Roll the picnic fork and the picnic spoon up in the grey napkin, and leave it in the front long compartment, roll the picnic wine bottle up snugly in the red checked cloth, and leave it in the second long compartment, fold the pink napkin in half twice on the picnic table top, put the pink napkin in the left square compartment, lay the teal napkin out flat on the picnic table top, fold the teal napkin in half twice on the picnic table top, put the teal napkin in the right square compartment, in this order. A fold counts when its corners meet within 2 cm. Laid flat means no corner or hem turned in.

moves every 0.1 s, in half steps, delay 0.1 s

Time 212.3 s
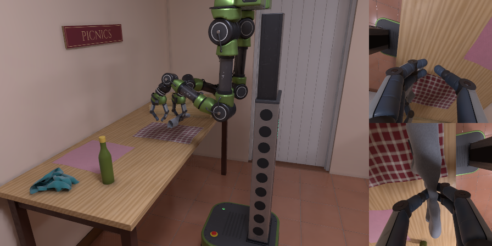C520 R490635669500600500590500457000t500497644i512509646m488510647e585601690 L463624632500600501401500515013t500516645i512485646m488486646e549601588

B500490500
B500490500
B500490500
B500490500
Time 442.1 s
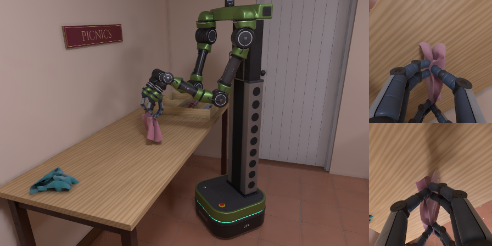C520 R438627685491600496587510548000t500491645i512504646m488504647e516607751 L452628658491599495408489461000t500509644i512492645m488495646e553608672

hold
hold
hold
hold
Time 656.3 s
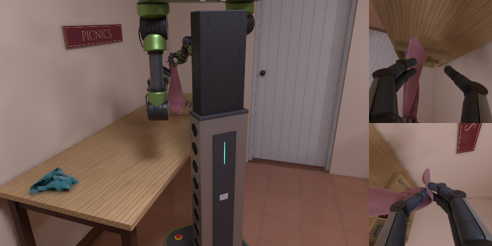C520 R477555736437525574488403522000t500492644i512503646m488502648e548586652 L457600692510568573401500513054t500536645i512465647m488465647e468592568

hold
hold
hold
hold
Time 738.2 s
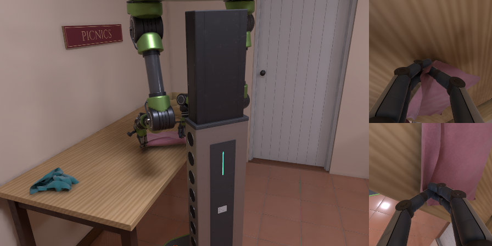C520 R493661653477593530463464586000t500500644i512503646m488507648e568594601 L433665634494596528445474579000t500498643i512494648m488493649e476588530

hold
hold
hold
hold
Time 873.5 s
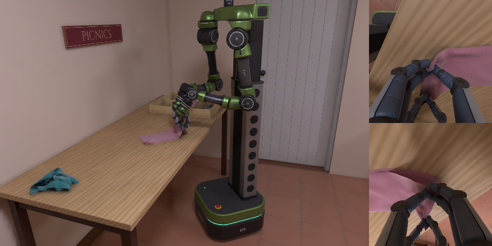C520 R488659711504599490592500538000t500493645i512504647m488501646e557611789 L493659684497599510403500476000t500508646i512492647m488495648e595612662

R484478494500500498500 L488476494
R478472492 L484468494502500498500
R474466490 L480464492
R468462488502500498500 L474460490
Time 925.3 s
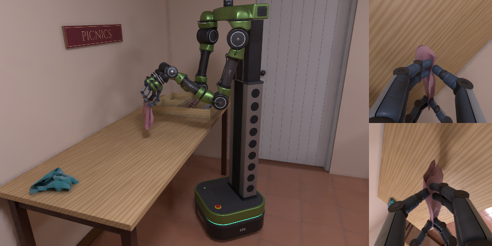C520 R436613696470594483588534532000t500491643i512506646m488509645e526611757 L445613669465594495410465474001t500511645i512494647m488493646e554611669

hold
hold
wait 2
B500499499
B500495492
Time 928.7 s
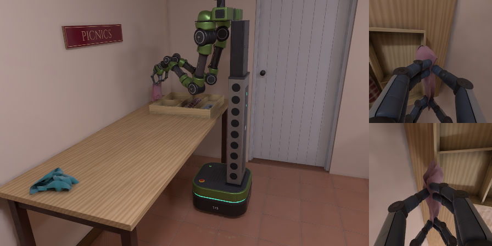C520 R447613858466594506589534469000t500491643i512506646m488509645e555611849 L437613832470594518414465537000t500511645i512494647m488493646e521611763

R500510496 L502508496
R498520494500500502500 L500518494
R498528492 L498526492502500502500
R496538492502500504500 L496538490
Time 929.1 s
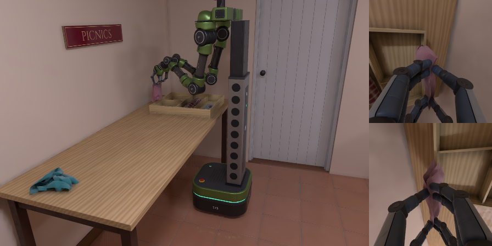C520 R446615857466594506589534469000t500491643i512506646m488509645e556611849 L437615832470594518414465537000t500511645i512494647m488493646e522611761

R496546492 L496546488502498504500
R498552492502500504500 L498550488
R500554494 L500554490502498504500
R504558496502500506500 L502558492502500504500
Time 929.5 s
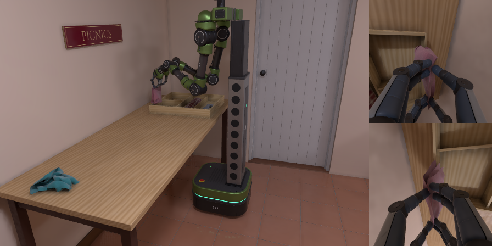C520 R445623856464593507588536469000t500491643i512506646m488509645e560612849 L436622830468593519414463536000t500511645i512494647m488493646e526612758

R506558496 L506558494502500506500
R512560496502500508500 L512562494502500506500
R518562492 L520560492502500506500
R530560488502500506500 L532558488502500504500
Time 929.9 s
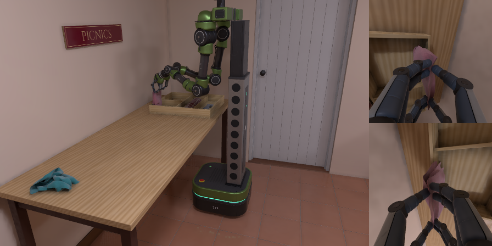C520 R446633856461592508587539470000t500491643i512506646m488509645e567613849 L436633829466592520415461535000t500511645i512494647m488493646e531613753

R542554484 L542550484
R550548481500500500500 L550546481
R552544481498500496500 L552544479500500498500
R550544481498498494500 L552544481498500494500
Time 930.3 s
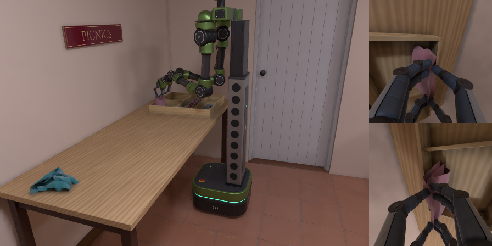C520 R452642853460591508586540470000t500491643i512506646m488509645e576614849 L443641826465591521415459535000t500511645i512494647m488493646e537614747

R546546481496498490500 L548546483496500490500
R544546483496498486500 L544546483494500486500
R540544484494500482500 L540548484494502482500
R540544484492498478500 L538544486492502478500
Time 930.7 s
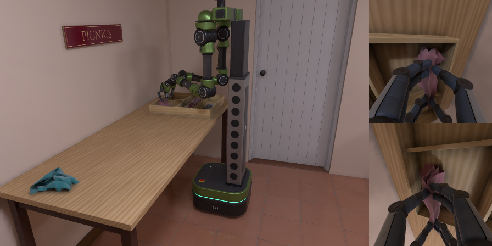C520 R460650850465594506589535470000t500491643i512506646m488509645e580614850 L451649824470594518413465536000t500511645i512494647m488493646e540614743

R538542484490498476500 L536544488492502476500
R534540488490498474500 L534540488490502474500
R532538490490498474500 L532538490490502472500
R530534492490498472500 L528534492490502472500
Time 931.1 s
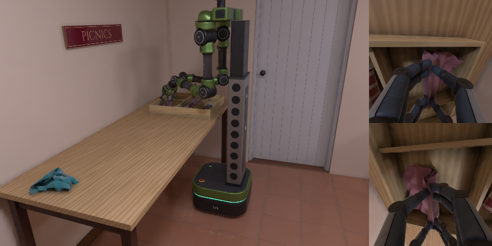C520 R466657847479598500593521469000t500491643i512506646m488509645e580614849 L457657821483598514410479538000t500511645i512494647m488493646e540614744

R528532492490498472500 L524534494490502472500
R522526492492498474500 L520528494492502476500
R518522494492498478500 L518522494492502478500
R512516494494498484500 L514514494494502484500
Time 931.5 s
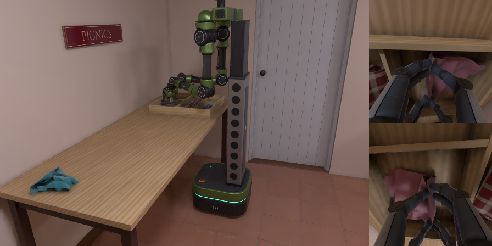C520 R470662846494600495595504469000t500491643i512506646m488509645e576614849 L461662820498600508408495540000t500511645i512494647m488493646e537614747

R510512496496500488500 L512510496496502486500
R506506498498500492500
L504502498498500496500
hold
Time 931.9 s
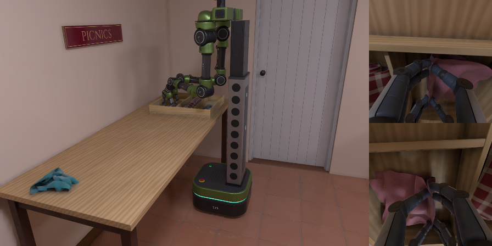C520 R472664845501600492595497470000t500491643i512506646m488509645e574614849 L463664819506600506409503541000t500511645i512494647m488493646e536614748

hold
L502498500
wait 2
R504500498498500498500 L504500498500500498500
R508502496498500494500 L508502496498500494500
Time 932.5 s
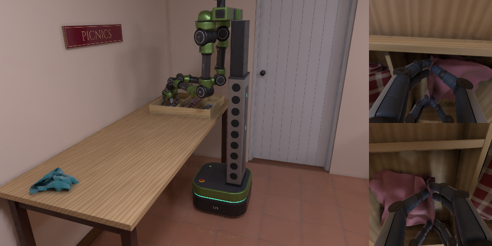C520 R472665845501600492595496470000t500491643i512506646m488509645e574614849 L463664819506600505409503540000t500511645i512494647m488493646e536614748

R512504494496498492500 L512504496496500490500
R516506494496498488500 L514504494496502488500
R518506494496498488500 L514504494496502488500
R516506494496500488500 L516506494496502488500
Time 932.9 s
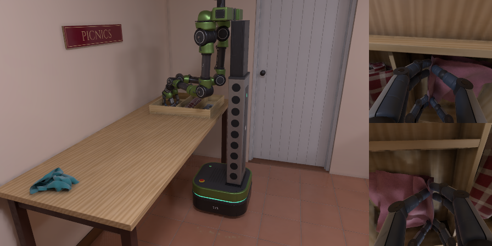C520 R474666844507599490595490471000t500491643i512506646m488509645e573614849 L465665818512599503409510541000t500511644i512494647m488493646e535614749

R516506492496500488500 L516506494496502488500
R516504492496500488500 L516506494496500486500
R514504494496498488500 L512504494496500488500
R512502494496498490500 L510504496496500490500
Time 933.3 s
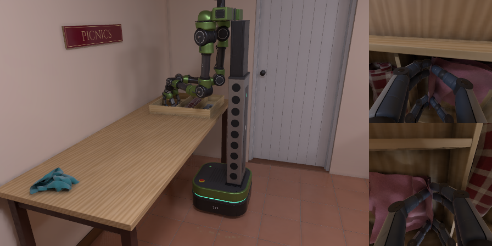C520 R477667843514598487594483471000t500491643i512506646m488509645e572614849 L467666817519598501410517541000t500511644i512494647m488493647e534614750

hold
hold
hold
hold
R502500500
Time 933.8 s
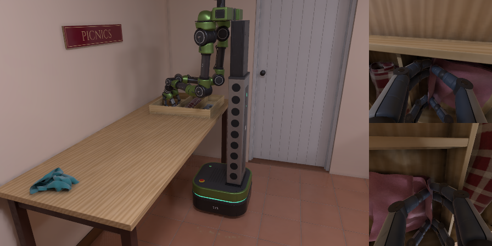C520 R478667843517598486594480472000t500491643i512506646m488509645e571614849 L468667817522598499411520541000t500511644i512494647m488493647e533614750

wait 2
Rt500508497i500493497 Lt500489495i500510495m500509496
R500500500500500502500t500502499i500499499m500499500 Lt500495498i500503497m500503498
R498498500502500504500t500494501i500508500m500506501 L500498498500500502500t500504500i500493499m500493499
R496498502502502504500t500489502i500512501m500510502 L498498498t500509501i500488500m500488500
R494498502502502506500t500488502i500513501m500510501 L498496498500500504500t500511501i500487500m500488500
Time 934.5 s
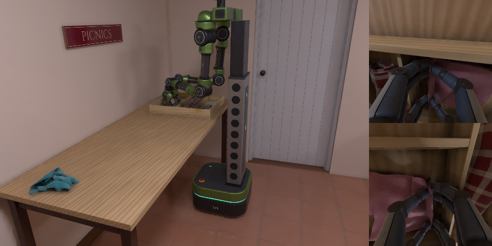C520 R477667843515598487594481472009t500487644i512512646m488513646e571614849 L467667817521598499411520541008t500513644i512489646m488488646e533614750

R492498504502502506500i500508501 L498494500t500507501i500491501m500492501
R490500504502500506500t500497500 L498492500502500504500i500496500
R490498506502500506500m500501500 L498490502502500504500
R490496506504500508500 L498488500502500504500
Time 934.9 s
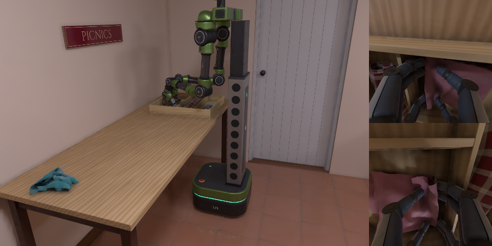C520 R475667844512599488594485471023t500479645i512519647m488520646e571614849 L467666817519598500410517541023t500520645i512481647m488481647e534614750

R488494506504502512500 L498484500502500506500
R488490506506502514500 L500478498502500508500
R484486508506502516500 L500470498502500508500
R482482510506500516500 L500466496502500508500
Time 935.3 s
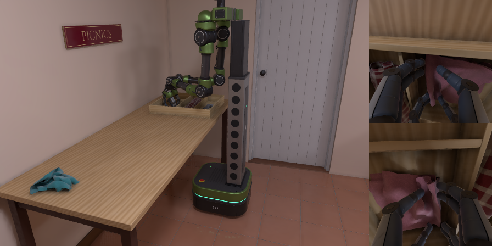C520 R473666845505599491595492470023t500479645i512519647m488520646e573614849 L466662817515599501410514541023t500520645i512481646m488481647e535614749

R480480512506500516500 L498464496504500508500
R480478514504500512500 L496466498504500508500
R478476516 L494466500504498508500
R474472520502500502500 L488466502502498508500
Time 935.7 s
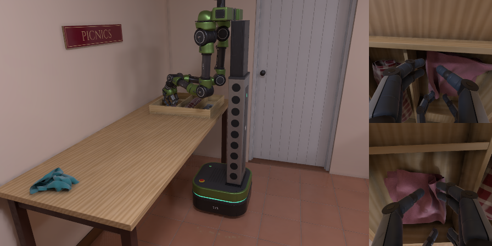C520 R469662848498600493595500470023t500479645i512519647m488520646e573614849 L465657817511599503409509541023t500520645i512481646m488481647e536614748

R470468522 L484466502502498508500
R468464524502500500500 L478466504502498508500
R466464526 L474466506502498508500
R466464526502500500500 L472468506502498508500
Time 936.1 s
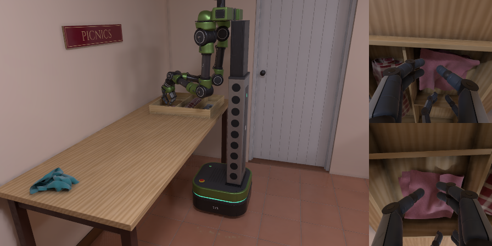C520 R464657852498600494595500470023t500479645i512519647m488520646e567613849 L462651818506600505408504540023t500520645i512481646m488481647e535614749

R470466524 L474472506502498508500
R476472520 L478478506502498506500
R482478516 L482482504
R490486510
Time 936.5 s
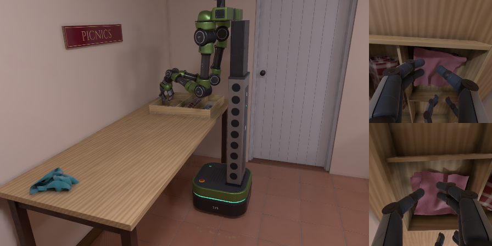C520 R459652856498600495595500470023t500479645i512519647m488520646e562612850 L457647819503600506408500539023t500520645i512481646m488481647e532613751

L496494500500500502500
hold
hold
hold
Rt500501501
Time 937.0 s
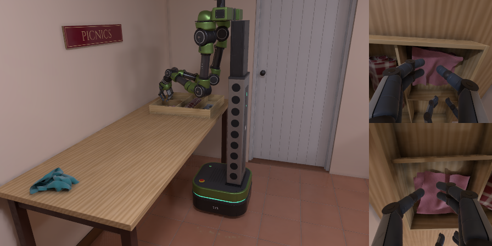C520 R458651856498600495595500470023t500479645i512519647m488520646e561612850 L457647819502600506408500539023t500520645i512481646m488481647e532613751

Rt500510502i500498502m500497502
Rt500526501i500498506m500495505
Rt500545493i500492507m500492508
Rt500550484i500490506m500495507
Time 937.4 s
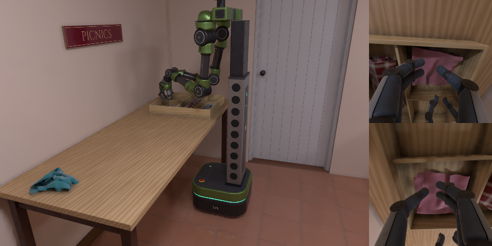C520 R458651856498600495595500470000t500502647i512519652m488517652e561612850 L457647819502600506408500539023t500520645i512481646m488481647e532613751

Rt500538483m500493503
Rm500493500
Rt500515491i500496500m500492499
Rt500510493i500488496m500486496
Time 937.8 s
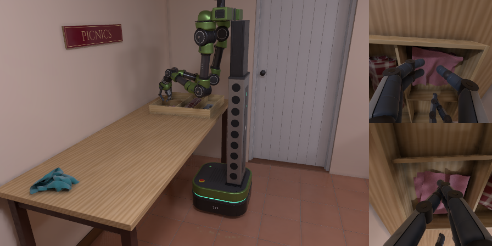C520 R458651856498600495595500470000t500521644i512522657m488522657e561612850 L457647819502600506408500539023t500520645i512481646m488481647e532613751

Rt500501498i500481484m500482484
Rt500487501i500483465m500483466
Rt500483502i500491456m500491456
Ri500496465m500496462
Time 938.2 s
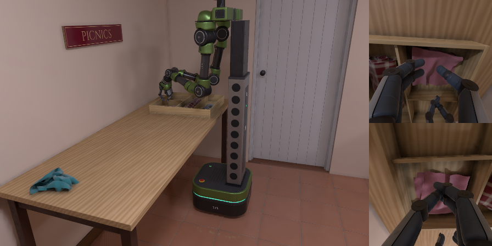C520 R458651856498600495595500470000t500520639i512509632m488509633e561612850 L457647819502600506408500539023t500520645i512481646m488481647e532613751

Rt500484505i500501477
Rt500481511i500498487m500498487
Rt500480513i500498490m500498490
Rt500481513
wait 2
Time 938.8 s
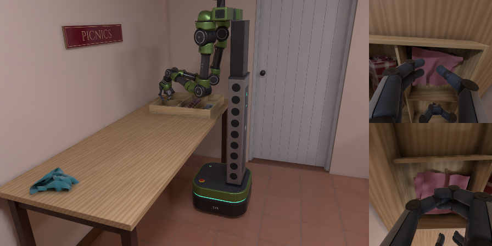C520 R458651856498600495595500470000t500527626i512514619m488515619e561612850 L457647819502600506408500539023t500520645i512481646m488481647e532613751

Rt500482514
hold
Rt500491508
Rt500493504
Rt500491507
Rt500490509
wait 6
Rt500487512i500499497m500498497
Rt500475519i500507512m500506512
Rt500444527i500529527m500529527
Rt500414523i500552527m500553527
Rt500408515i500560519m500560519
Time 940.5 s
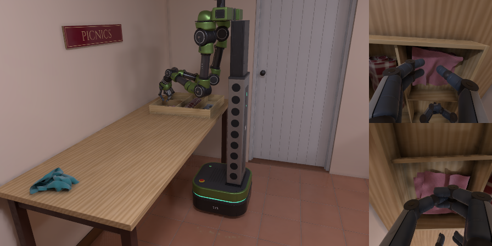C520 R458651856498600495595500470000t500517636i512515634m488515634e561612850 L457647819502600506408500539023t500520645i512481646m488481647e532613751

hold
Rt500468492m500518497
Ri500506498
Rm500502499
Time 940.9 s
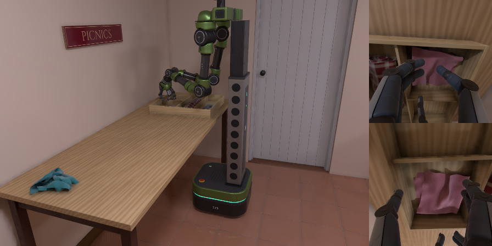C520 R458651856498600495595500470126t500429647i512572647m488572647e561612850 L457647819502600506408500539023t500520645i512481646m488481647e532613751

R504498500m500501500
R508498502502502496500i500501500
R516500508502502494500
R520504512502502490500
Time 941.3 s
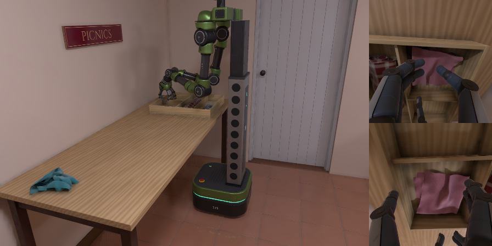C520 R459651857499600495595499469126t500425645i512574646m488574646e561612850 L457647819502600506408500539023t500520645i512481646m488481647e532613751

R524508516500502488500
R524512514500504484500
R522514512500504484500
R518516510502504484500
